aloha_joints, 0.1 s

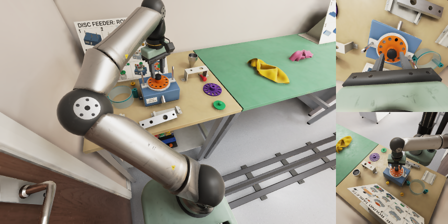R joints 119 -53 74 94 51 101 112, 495 28 135, 0 0 -100, -44 90 0, 43. Torso joints 331. Base. Camera 5 129 486, 59 -18 -79, -29 -96 0
[2.078, -0.922, 1.286, 1.637, 0.889, 1.755, 1.953, 0.39, 0.331, 0.000, 0.000, 0.000]

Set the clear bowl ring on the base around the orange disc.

[2.077, -0.870, 1.303, 1.594, 0.846, 1.760, 1.990, 0.39, 0.331, 0.000, 0.000, 0.000]
